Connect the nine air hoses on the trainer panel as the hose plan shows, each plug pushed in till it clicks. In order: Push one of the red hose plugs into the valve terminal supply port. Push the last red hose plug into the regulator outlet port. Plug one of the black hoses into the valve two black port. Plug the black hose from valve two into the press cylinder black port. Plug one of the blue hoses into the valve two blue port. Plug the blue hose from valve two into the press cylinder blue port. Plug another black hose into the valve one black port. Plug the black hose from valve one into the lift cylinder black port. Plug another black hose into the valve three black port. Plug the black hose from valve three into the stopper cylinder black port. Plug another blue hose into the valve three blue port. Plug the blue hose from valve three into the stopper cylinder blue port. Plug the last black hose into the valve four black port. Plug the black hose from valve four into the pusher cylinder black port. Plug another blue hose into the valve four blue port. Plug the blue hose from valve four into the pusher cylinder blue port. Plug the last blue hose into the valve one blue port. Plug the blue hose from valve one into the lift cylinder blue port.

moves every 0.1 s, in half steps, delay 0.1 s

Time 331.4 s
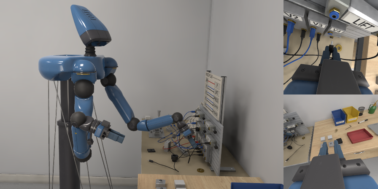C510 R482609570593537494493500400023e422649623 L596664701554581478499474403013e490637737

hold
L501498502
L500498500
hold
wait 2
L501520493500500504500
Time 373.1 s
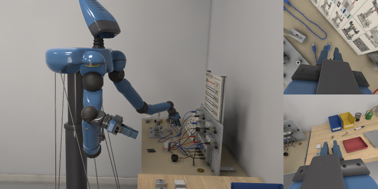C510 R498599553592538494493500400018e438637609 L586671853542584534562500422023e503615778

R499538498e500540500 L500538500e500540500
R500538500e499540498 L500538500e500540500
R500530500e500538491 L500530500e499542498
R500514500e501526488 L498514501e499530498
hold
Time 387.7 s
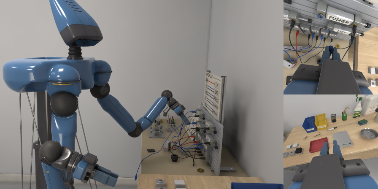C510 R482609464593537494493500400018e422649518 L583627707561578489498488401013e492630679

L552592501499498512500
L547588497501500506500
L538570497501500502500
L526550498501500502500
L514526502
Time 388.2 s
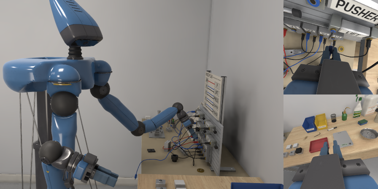C510 R482609464593537494493500400018e422649518 L596650707554583489499487401013e497627677

hold
hold
hold
hold
hold
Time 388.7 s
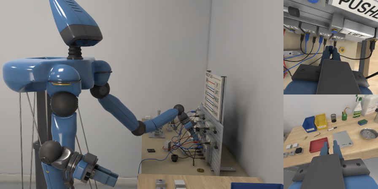C510 R482609464593537494493500400018e422649518 L597652707554583489500487401013e498626677

hold
hold
L499498498
L501498497
hold
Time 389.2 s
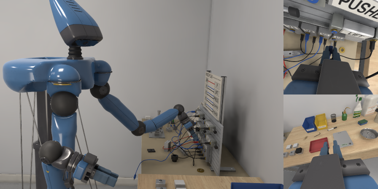C510 R482609464593537494493500400018e422649518 L597652707554583489500487401013e498627677

L500500500
hold
hold
hold
hold
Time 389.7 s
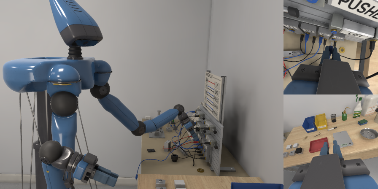C510 R482609464593537494493500400018e422649518 L597652707554583489500487401013e498626677

hold
hold
hold
hold
hold
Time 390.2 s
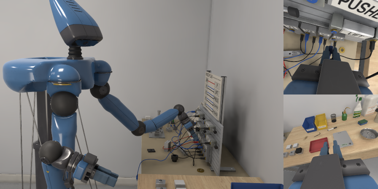C510 R482609464593537494493500400018e422649518 L597652707554583489500487401013e498627677

hold
hold
hold
hold
hold
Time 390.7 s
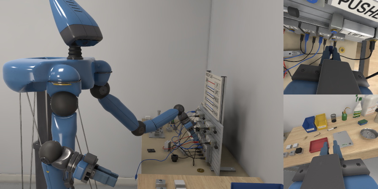C510 R482609464593537494493500400018e422649518 L597652707554583489500487401013e498626677

hold
hold
hold
L502518495
L505538488
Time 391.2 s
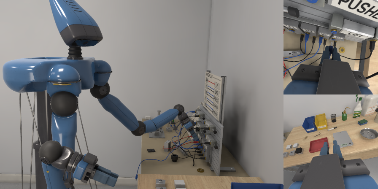C510 R482609464593537494493500400018e422649518 L597652707554583489500487401013e498626677

L507554483
L511560481499498498500
L516552483
L521538488
L521520492
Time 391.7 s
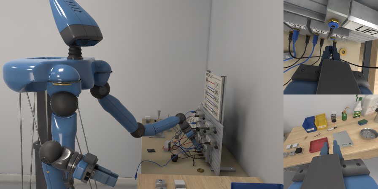C510 R482609464593537494493500400018e422649518 L601667702555583489500487401013e497629674

L519506497
L516498501
L512498501
L512498501
hold
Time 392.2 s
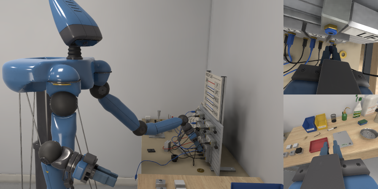C510 R482609464593537494493500400018e422649518 L604668701554583489500487401013e500626674

hold
hold
hold
hold
hold
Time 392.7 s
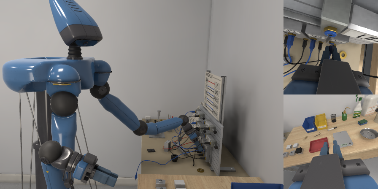C510 R482609464593537494493500400018e422649518 L605668701554583489500487401013e501625674

hold
hold
L510498502
L516496501
L521496501
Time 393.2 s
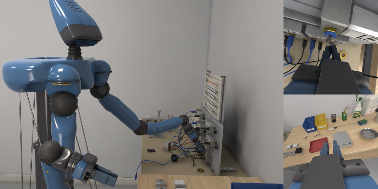C510 R482609464593537494493500400018e422649518 L605668701554584489500486401013e502624675

L523496502
L528496502
L528496502
L523494502
hold
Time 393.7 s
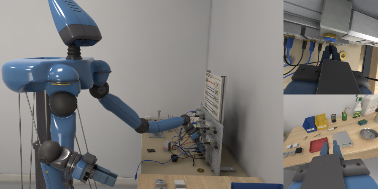C510 R481608464593537494493500400018e422649518 L606668701553584488500486401013e503622675

hold
L516496501
L508496503
L501498502
L496498500
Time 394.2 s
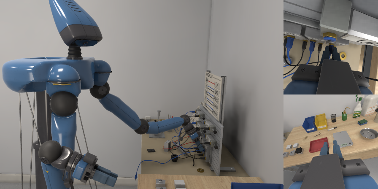C510 R482609464593537494493500400018e422649518 L606668701554584489500487401013e502624675

hold
hold
hold
L500498500
L502498499500500500510
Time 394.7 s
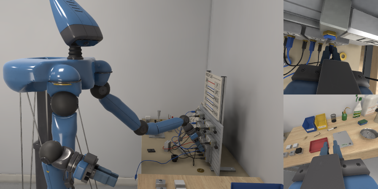C510 R482609464593537494493500400018e422649518 L606669701555583489500487401013e501625674

L501498502500500500505
hold
hold
hold
hold
L496480500
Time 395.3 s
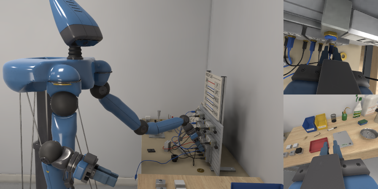C510 R482609464593537494493500400018e422649518 L606668702555583489500487401018e502624675

L488458503
L471438510
L454424511
L446414513499500498500
L444412512498500496505
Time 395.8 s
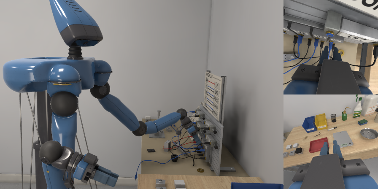C510 R482609464593537494493500400018e422649518 L600656703555583489501487401018e499627675

L435418514501494497500
L428432517502488499500
L423470515503478501500
L418508515504468503500
L418530515502464504500
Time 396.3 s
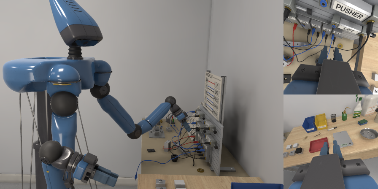C510 R482609464593537494493500400018e422649518 L580638707558582498513489402023e487636674

L420536515503464505500
L422538514503464505500
L422538514503464505500
L420540515503462505500
L421538512503462505500
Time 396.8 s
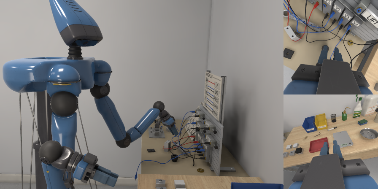C510 R482609464593537494493500400018e422649518 L558647711551584519546492412023e471646665

L421538512501464506500
L421538512502464508500
L421538512502464508500
L423536511501464506500
L422536509501464506500
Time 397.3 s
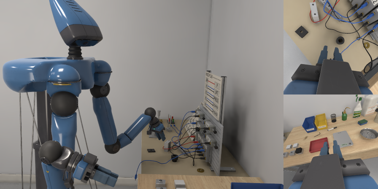C510 R482609464593537494493500400018e422649518 L536658714536586536574497433023e456651656

L424536508499466507500
L437528508500472504500
L456520506499480503500
L479510502499490503500
L494502501
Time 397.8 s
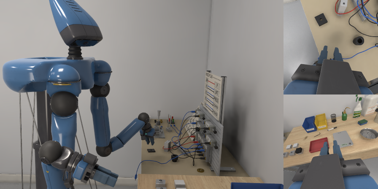C510 R482609464593537494493500400018e422649518 L519665716523587543589499454023e448652651

hold
hold
hold
L500502496498506501516
L497506490496516502500
